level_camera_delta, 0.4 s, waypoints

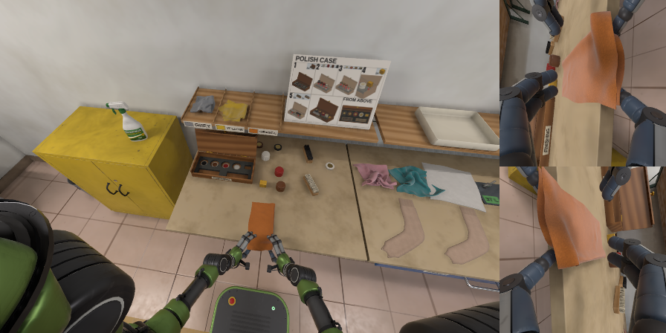R 99 977 268, -42 34 84, 6 -91 40, 66, tips 0 -42 145, 12 41 147, -12 41 146. L 9 979 278, 65 34 68, -6 91 -40, 65, tips 0 42 145, 12 -41 147, -12 -41 147. Base. Camera 1811, 0 80 60, 100 0 0

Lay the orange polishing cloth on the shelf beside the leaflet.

R499503498500500500485t500508500i500492500m500492500 L500503499500500500485t500492500i500508500m500508500 B500500500
